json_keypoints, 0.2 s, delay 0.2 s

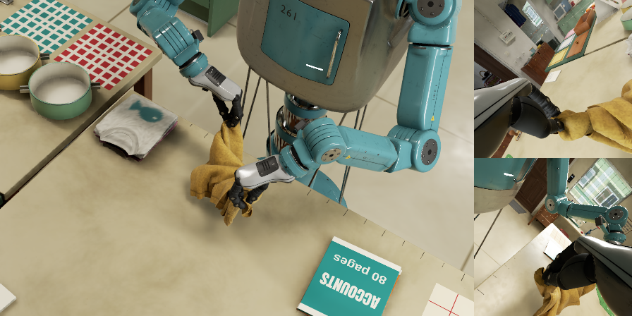R 353 -44 973, -1 21 -98, -4 98 21, 0, tips 13 45 124, 21 47 124, 5 56 127. L 526 107 974, 13 -11 -99, -74 66 -17, 0, tips 14 -37 125, 22 -49 125, 8 -50 125. Base. Camera 1328 477 2166, -57 -29 -77, -54 84 9
{"right": {"points": [354.4, -69.2, 1090.8, 353.8, -54.2, 971.3, 352.9, -34.7, 975.5], "thumb": [13.3, 45.1, 124.3], "index": [21.4, 46.8, 123.6], "middle": [4.7, 55.7, 126.8]}, "left": {"points": [510.2, 120.0, 1092.4, 518.2, 113.1, 972.4, 532.9, 100.0, 975.8], "thumb": [14.4, -37.3, 124.8], "index": [22.2, -48.8, 125.2], "middle": [8.1, -49.7, 125.3]}, "base": [0.0, 0.0, 0.000]}

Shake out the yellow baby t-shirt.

{"right": {"points": [356.5, -76.3, 1096.4, 356.4, -59.0, 977.2, 355.9, -39.6, 981.7], "thumb": [19.0, 76.6, 108.2], "index": [19.1, 31.3, 114.8], "middle": [4.8, 41.5, 119.8]}, "left": {"points": [506.2, 124.6, 1097.0, 516.0, 116.6, 977.3, 530.8, 103.7, 981.0], "thumb": [19.4, -71.5, 107.8], "index": [17.8, -26.7, 113.1], "middle": [4.5, -38.2, 118.8]}}
